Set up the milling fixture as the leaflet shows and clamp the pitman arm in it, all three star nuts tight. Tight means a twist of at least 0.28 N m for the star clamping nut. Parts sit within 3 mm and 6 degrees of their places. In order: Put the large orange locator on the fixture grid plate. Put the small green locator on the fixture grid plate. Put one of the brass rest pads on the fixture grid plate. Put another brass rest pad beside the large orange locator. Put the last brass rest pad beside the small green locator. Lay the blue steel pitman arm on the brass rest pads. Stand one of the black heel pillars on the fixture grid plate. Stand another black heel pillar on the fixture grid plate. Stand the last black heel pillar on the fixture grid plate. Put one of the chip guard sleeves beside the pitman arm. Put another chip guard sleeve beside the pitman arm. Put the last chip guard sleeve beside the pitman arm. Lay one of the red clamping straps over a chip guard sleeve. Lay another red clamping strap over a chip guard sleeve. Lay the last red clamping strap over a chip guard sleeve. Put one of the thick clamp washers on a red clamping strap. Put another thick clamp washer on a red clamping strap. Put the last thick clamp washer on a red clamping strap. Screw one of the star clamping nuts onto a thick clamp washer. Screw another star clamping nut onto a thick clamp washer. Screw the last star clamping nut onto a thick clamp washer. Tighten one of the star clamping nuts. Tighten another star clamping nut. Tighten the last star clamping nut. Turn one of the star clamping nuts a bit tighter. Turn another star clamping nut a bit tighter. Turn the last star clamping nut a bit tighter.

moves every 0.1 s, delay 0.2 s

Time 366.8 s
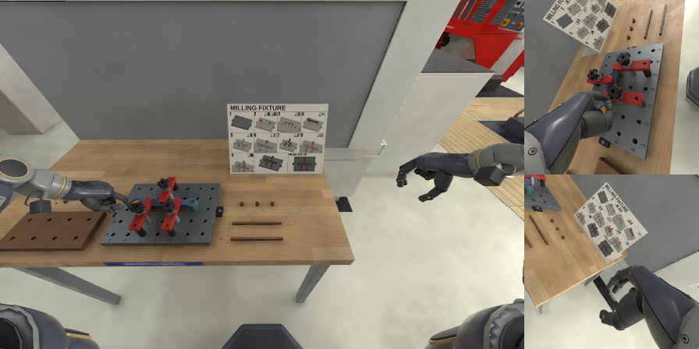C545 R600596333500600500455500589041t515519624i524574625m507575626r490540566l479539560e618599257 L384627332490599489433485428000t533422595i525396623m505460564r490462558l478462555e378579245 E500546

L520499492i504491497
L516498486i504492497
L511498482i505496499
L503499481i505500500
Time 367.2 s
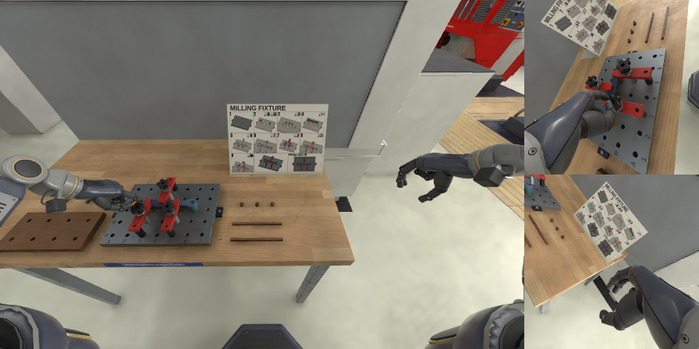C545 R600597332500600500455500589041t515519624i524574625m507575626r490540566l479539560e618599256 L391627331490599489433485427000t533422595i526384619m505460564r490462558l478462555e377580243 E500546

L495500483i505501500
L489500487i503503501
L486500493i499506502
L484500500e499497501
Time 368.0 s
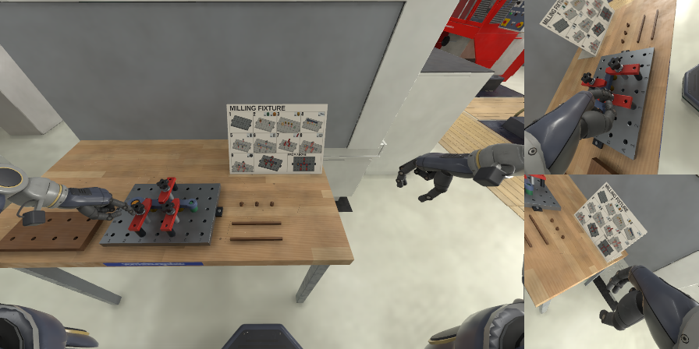C545 R600596333500600500455500589041t515519624i524574625m507575626r490540566l479539560e617599257 L384627326491599489431486429000t533422595i534392621m505460564r490462558l478462555e377579240 E500546

L504501518i495497499
L512500513i495494498
L517499508i497492497
L518499500i499490497
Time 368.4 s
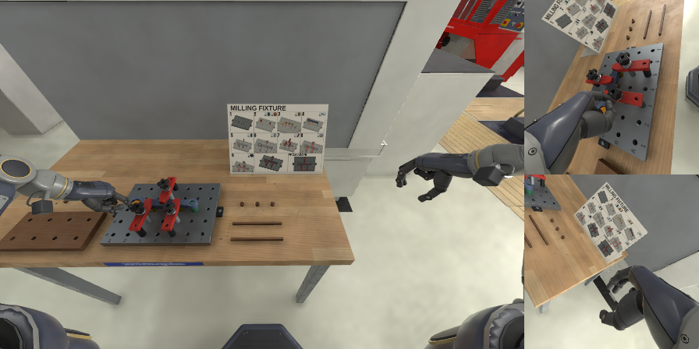C545 R600596333500600500455500589041t515519624i524574625m507575626r490540566l479539560e618599257 L384628332490599489432485428000t533422595i526398624m505460564r490462558l478462555e378579245 E500546

L518500494i500493498
L515499488i502494498e499499490
L510498483i504497499
L503498481i505499500
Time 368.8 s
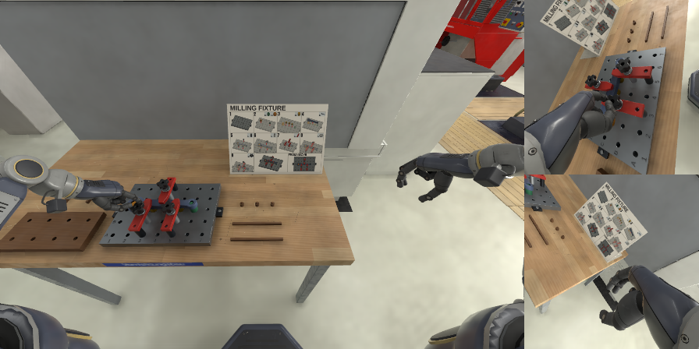C545 R600596332500600500455500589041t515519624i524574625m507575626r490540566l479539560e618599256 L390628331490599489433485427000t533422595i522387620m505460564r490462558l478462555e378580243 E500546

L497499481i505503501
L496499484i504506502
L498498488i504507503
L499493492i503506502
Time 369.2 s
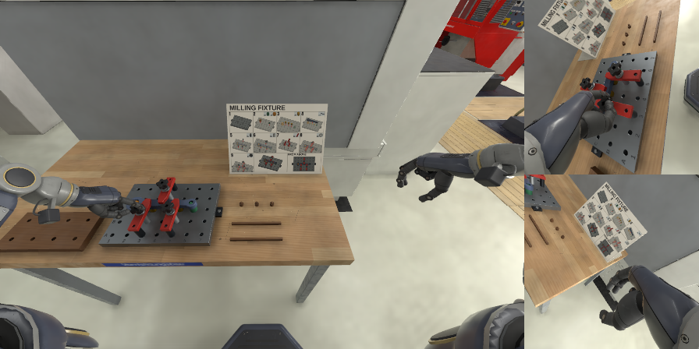C545 R600596332500600500455500589041t515519624i524574625m507575626r490540566l479539560e618599257 L390627325490599489432486428000t533422595i528382618m505460564r490462558l478462555e377580237 E500546

L501487495i502506502
L507482498i499504502
L515482500i498502501e497488503
L526489503
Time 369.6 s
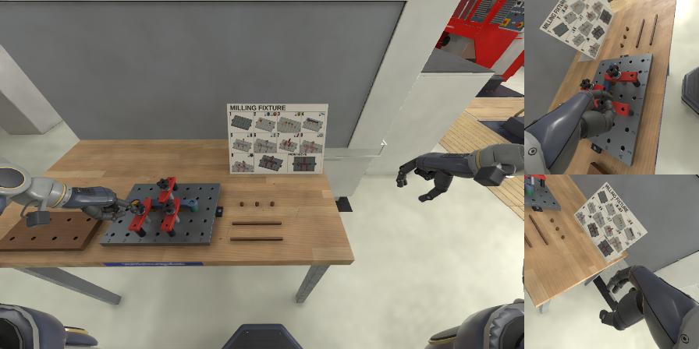C545 R600596333500600500455500589041t515519624i524574625m507575626r490540566l479539560e618599257 L391622323490599489432485428000t533422595i531390621m505460564r490462558l478462555e377579236 E500546

L533499505i499500500
L532504505
L525504503
L514507501
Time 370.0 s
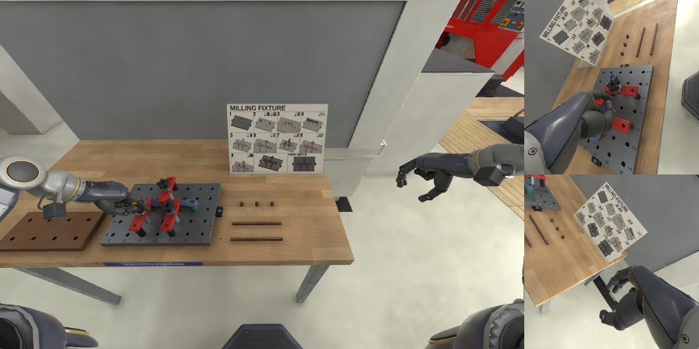C545 R600596333500600500455500589041t515519624i524574625m507575626r490540566l479539560e618599257 L404620325490599489432485428000t533422595i529391621m505460564r490462558l478462555e377578239 E500546

L505510500
L500511499e501503499
L500510500
L501507502
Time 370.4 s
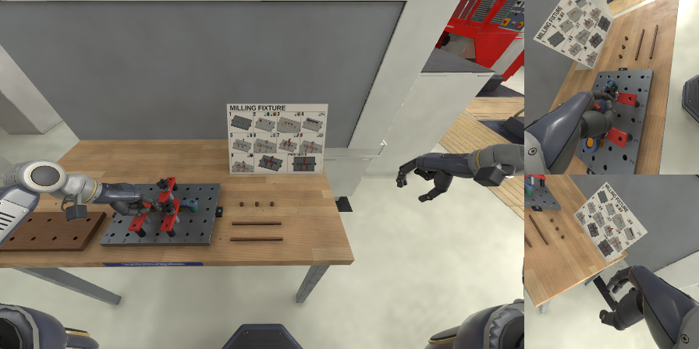C545 R600597332500600500455500589041t515519624i524574625m507575626r490540566l479539560e618599257 L407625326490599489432485428000t533422595i529391622m505460564r490462558l478462555e377580240 E500546

L502504504i500499500
L501501509
L501499514
L505498516
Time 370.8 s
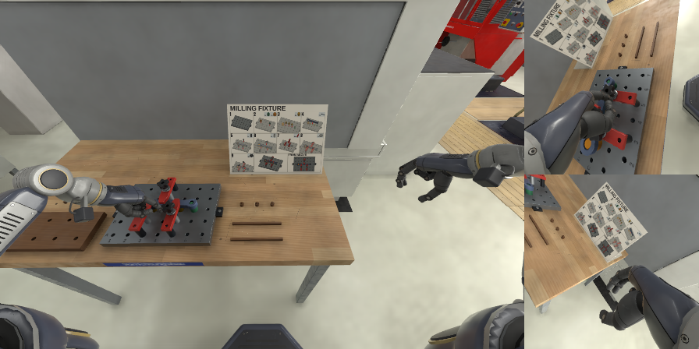C545 R600597333500600500455500589041t515519624i524574625m507575626r490540566l479539560e618600257 L408627328490599489432485428000t533422595i529394623m505460564r490462558l478462555e378581242 E500546

L511498514i500493497
L516498509i501490496
L519498503i503489496
L514499499i504492497e500498505
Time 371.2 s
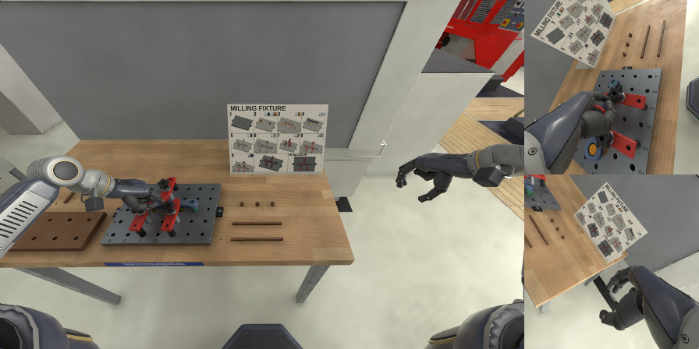C545 R600597333500600500455500589041t515519624i524574625m507575626r490540566l479539560e618600257 L411627334490599489433485428000t533422595i526394623m505460564r490462558l478462555e378580248 E500546

Li504495498
Li503498499
L500499498i503500500
L501499498i503501500
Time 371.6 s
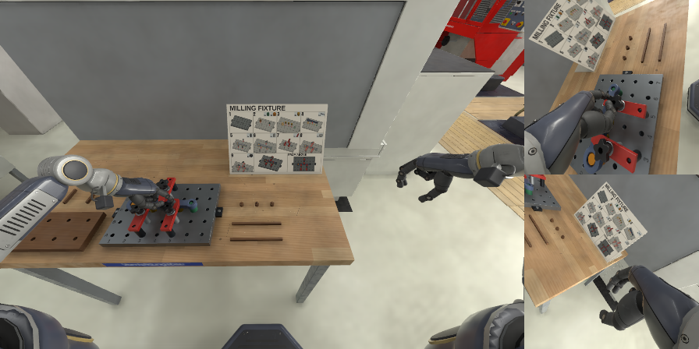C545 R600597332500600500455500589041t515519624i524574625m507575626r490540566l479539560e617599257 L414627334490599489433485428000t533422595i528385619m505460564r490462558l478462555e377580249 E500546

L506499494
L510500489i502503501
L509500484
L504500482
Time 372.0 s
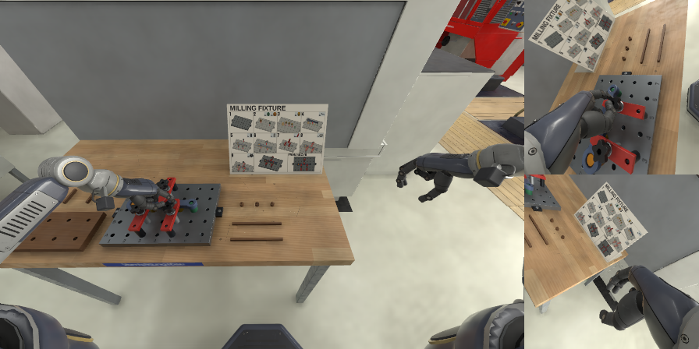C545 R600597332500600500455500589041t515519624i524574625m507575626r490540566l479539560e618599256 L416627332490599489433485428000t533422595i529385619m505460564r490462558l478462555e378580247 E500546

L496500483i501504502
L489500486i501505502
L483500492i499506502e499498489
L482500497i498504501e499497494
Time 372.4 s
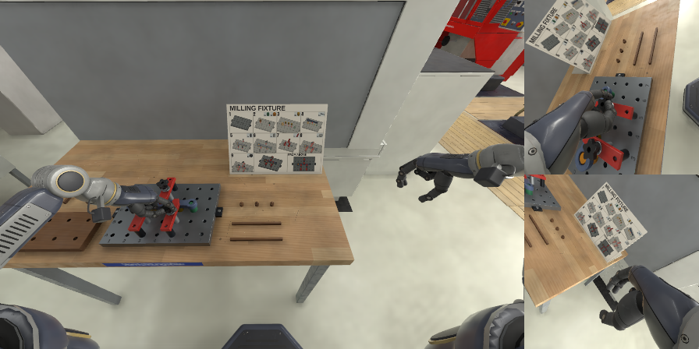C545 R600597332500600500455500589041t515519624i524574625m507575626r490540566l479539560e617600257 L415627326490599489432485428000t533422595i531388620m505460564r490462558l478462555e378581241 E500546

L482500504i497504502e499498500
L484500510
L489499514i497502501
L495499517i497499500
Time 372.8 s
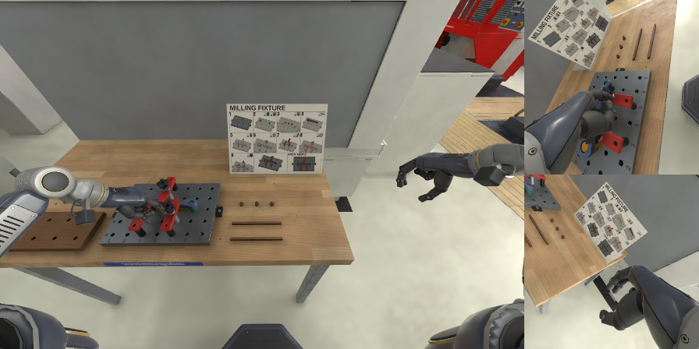C545 R600596333500600500455500589041t515519624i524574625m507575626r490540566l479539560e617599257 L408627327490599489431485429000t533422595i533394622m505460564r490462558l478462555e377580241 E500546

L504500517i497497499
L512500514i496496499
L518499508i497495499
L520499501i499494498
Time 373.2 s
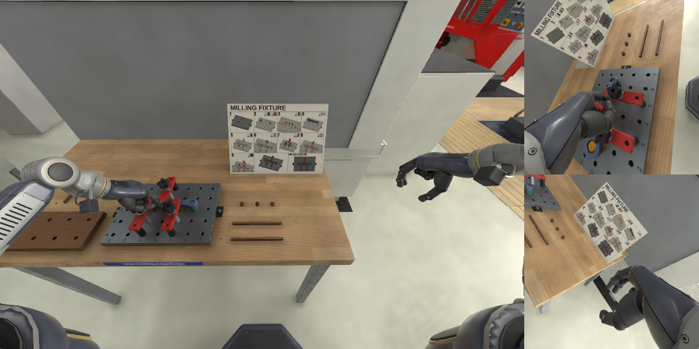C545 R600596333500600500455500589041t515519624i524574625m507575626r490540566l479539560e618599257 L409627333490599489432485428000t533422595i527398624m505460564r490462558l478462555e378580247 E500546

L519499494i501493498e500499501
L517499488i505493498e499498495
L512499483i507493497
L505499480i508498499
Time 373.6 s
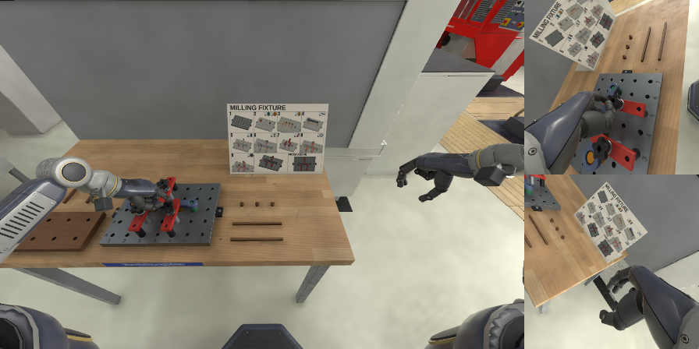C545 R600596332500600500455500589041t515519624i524574625m507575626r490540566l479539560e618599256 L415627332490599489433485427000t533422595i522387621m505460564r490462558l478462555e378580246 E500546

L497500481i506499499
L490500485i504502500
L485501492i502505502
L482500498i500508504
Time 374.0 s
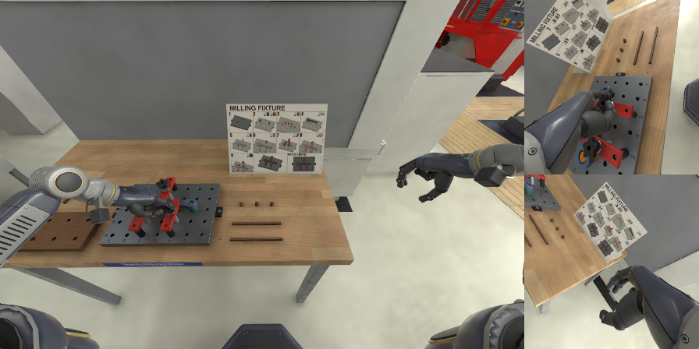C545 R600596332499600500455500589041t515519624i524574625m507575626r490540566l479539560e617599257 L414627325490599489432485428000t533422595i531381617m505460564r490462558l478462555e377581241 E500546

L482500504i498509504
L484500510i497509504e499496507
L491501515i495505502e499496513
L497501517i495502501e499496515
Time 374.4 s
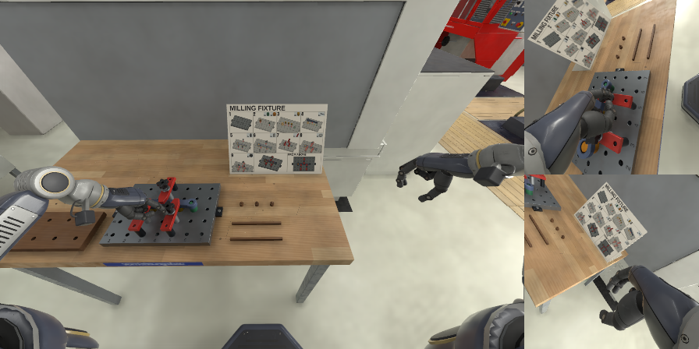C545 R600597333500600500455500589041t515519624i524574625m507575626r490540566l479539560e617599257 L408627326490599489431486429000t533422595i535391621m505460564r490462558l478462555e377581241 E500546

L504500517i494499500
L510499515i496495499
L516499509i496493499
L519499503i498489497
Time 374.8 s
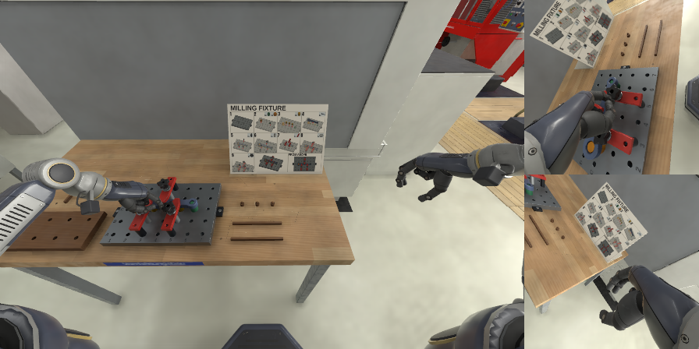C545 R600596333500600500455500589041t515519624i524574625m507575626r490540566l479539560e618599257 L409627333490599489432485428000t533422595i528400624m505460564r490462558l478462555e378580247 E500546

L520498496
L518498490i501492497
L512499484i503495498
L505499481i504498499
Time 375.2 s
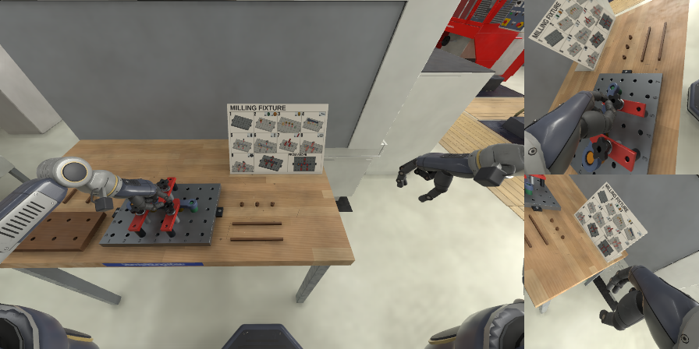C545 R600596332500600500455500589041t515519624i524574625m507575626r490540566l479539560e618599256 L415627332490599489433485427000t533422595i522388621m505460564r490462558l478462555e378580247 E500546

L497499481i505501500
L490499484i504502501e499498484
L484500490i504503501
L481500496i503505502
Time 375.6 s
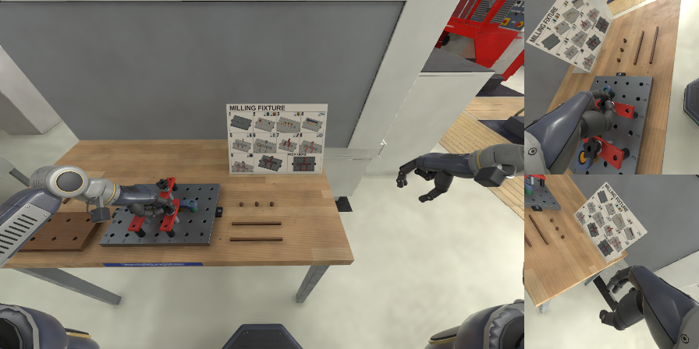C545 R600597332500600500455500589041t515519624i524574625m507575626r490540566l479539560e617599257 L415627326490599489432486428000t533422595i528381617m505460564r490462558l478462555e377581241 E500546

L481500504i501506503
L484501510i498508504
L489501515i493507503
L494501519i491506503
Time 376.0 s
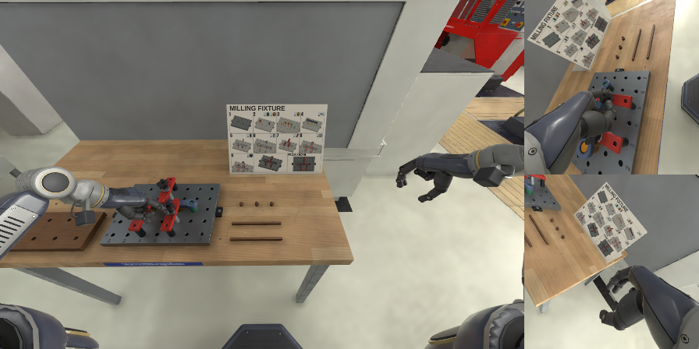C545 R600597333499600500455500589041t515519624i524574625m507575626r490540566l479539560e617600257 L409627326490599489431485429000t533422595i538388620m505460564r490462558l478462555e377581241 E500546

L502501519i491502501
L510500515i495499500
L516499509i496498500e500496512
L519498504e500497510
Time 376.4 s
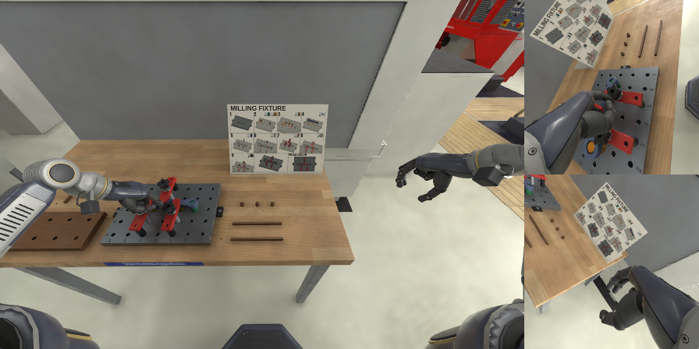C545 R600597333500600500455500589041t515519624i524574625m507575626r490540566l479539560e618599257 L409628333490599489432485428000t533422595i527399624m505460564r490462558l478462555e378581247 E500546

L515499500i501493498e500499505
Li504491497
Li505494498
Li506494498
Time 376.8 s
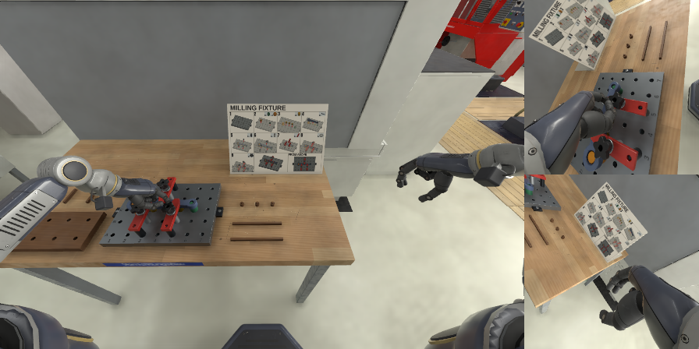C545 R600596332500600500455500589041t515519624i524574625m507575626r490540566l479539560e618599256 L413628334490599489433485427000t533422595i523395623m505460564r490462558l478462555e378579249 E500546

Li505494498
L506499496i504494498
L511498491i504496499
L512498486i505499499
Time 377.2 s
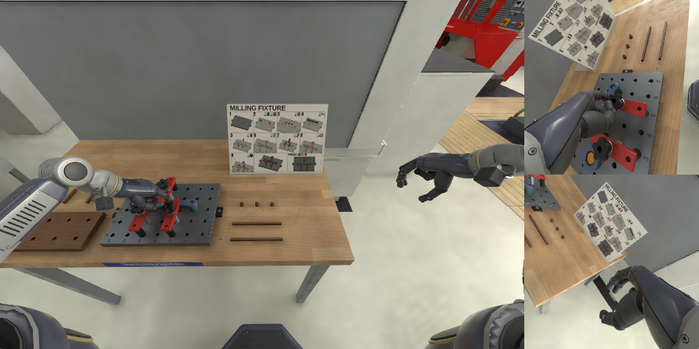C545 R600596332500600500455500589041t515519624i524574625m507575626r490540566l479539560e618599257 L414628334490599489433485428000t533422595i527388621m505460564r490462558l478462555e378580248 E500546

L507499482i505500500
L499500482
L492500484i502503501
L487500489i499505502
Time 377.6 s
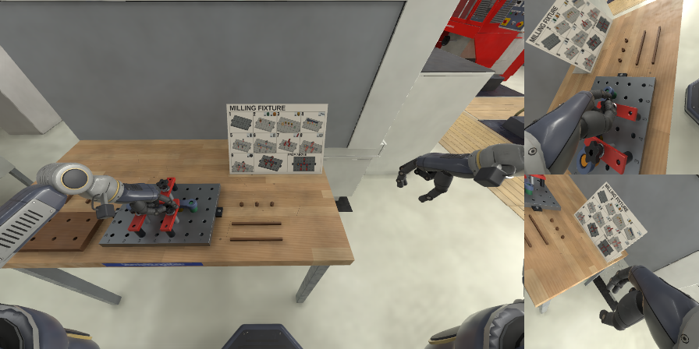C545 R600597332500600500455500589041t515519624i524574625m507575626r490540566l479539560e617599257 L416627327490599489432485428000t533422595i532382618m505460564r490462558l478462555e377581243 E500546

L484500494i498505502e499497491
L483500501i497504502
L483500507i497505502
L487500512i496504502
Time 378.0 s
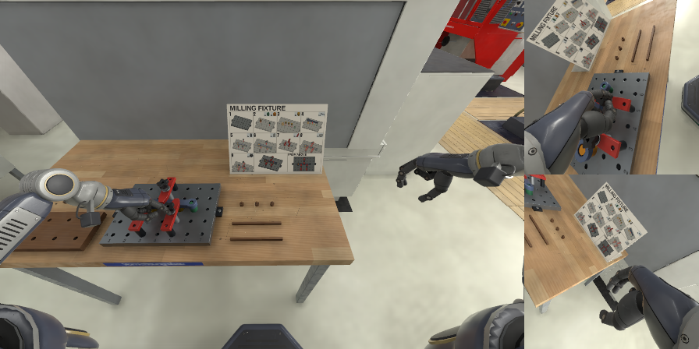C545 R600597333500600500455500589041t515519624i524574625m507575626r490540566l479539560e617599257 L410627325490599489432485429000t533422595i533388620m505460564r490462558l478462555e377580239 E500546

L492500516i494502501
L496499517i493499500
L498497513i496498499
L499494508i498497499
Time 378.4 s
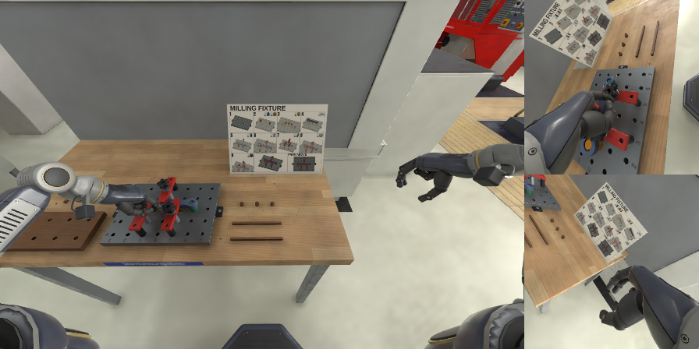C545 R600596333500600500455500589041t515519624i524574625m507575626r490540566l479539560e618599257 L407628330490599489432485428000t533422595i528396624m505460564r490462558l478462555e378580244 E500546

L498489505i499496499
L497484505i501496499
L497480509i502497499e498487511
L495484517e499486518
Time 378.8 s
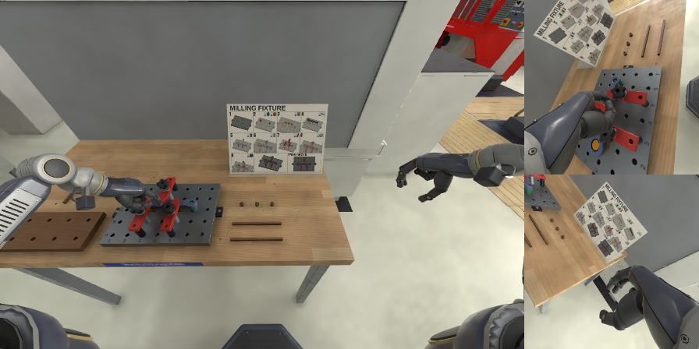C545 R600596332500600500455500589041t515519624i524574625m507575626r490540566l479539560e618599257 L405623333490599489432485428000t533422595i526392622m505460564r490462558l478462555e377578247 E500546

L494493527
L494501530i501500500
L495503527
L496504518
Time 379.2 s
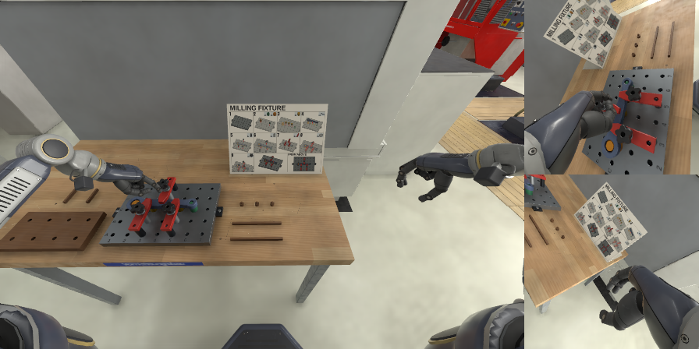C545 R600596332500600500455500589041t515519624i524574625m507575626r490540566l479539560e618599257 L403620344490599489432485428000t533422595i528390622m505460564r490462558l478462555e378574257 E500546

L498508507
L499511500
L499511498
L498508500
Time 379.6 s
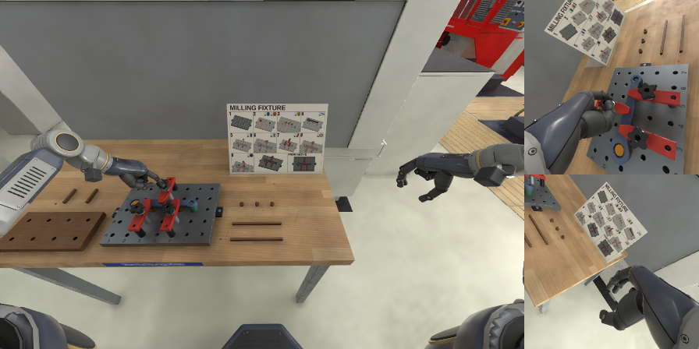C545 R600596332500600500455500589041t515519624i524574625m507575626r490540566l479539560e618599257 L402623349490599489432485428000t533422595i529390622m505460564r490462558l478462555e379576262 E500546

L497505501e500498501
L494502500
L487500499
L484500502
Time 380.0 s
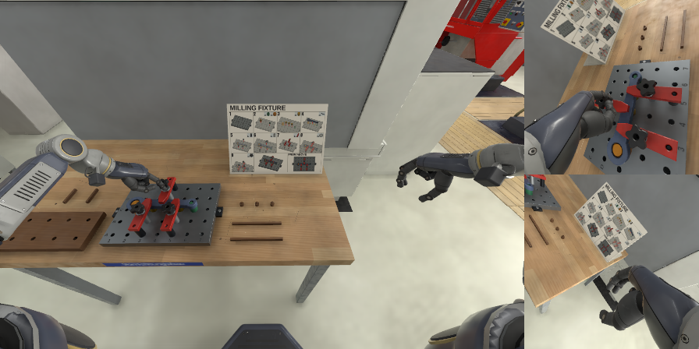C545 R600596332500600500455500589041t515519624i524574625m507575626r490540566l479539560e618599257 L400626349490599489432485428000t533422595i530389621m505460564r490462558l478462555e379576262 E500546

L484501507i497501500
L488501513i496501500
L493501517i496500500
L498500515i496497499
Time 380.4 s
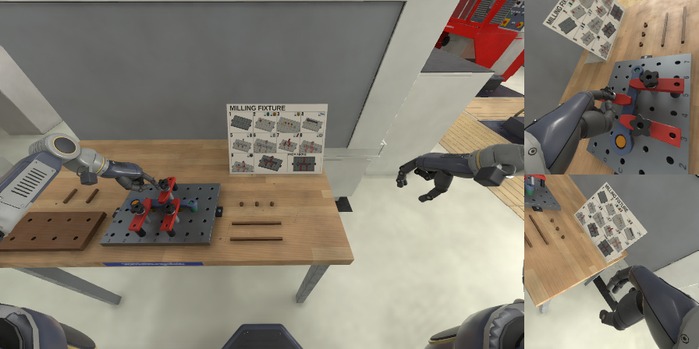C545 R600596333500600500455500589041t515519624i524574625m507575626r490540566l479539560e618599257 L394626352490599489432485429000t533422595i531393622m505460564r490462558l478462555e380576265 E500546

Li497496499
L502498501i498495498
hold
Li501494498
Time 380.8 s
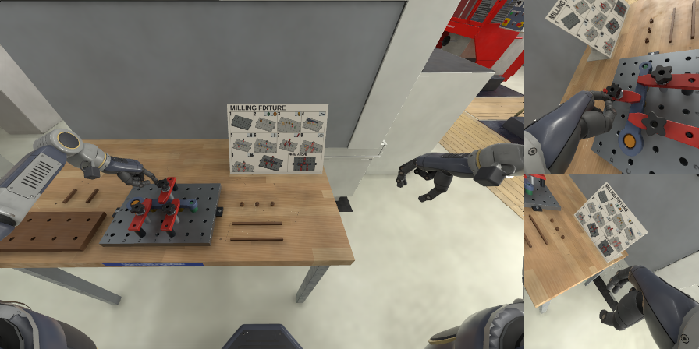C545 R600596332500600500455500589041t515519624i524574625m507575626r490540566l479539560e618599257 L394627355490599489432485428000t533422595i526394622m505460564r490462558l478462555e381576268 E500546

L504499502i501494498
L509499508i502495498
L515499510i502494498
L518499506i503494498
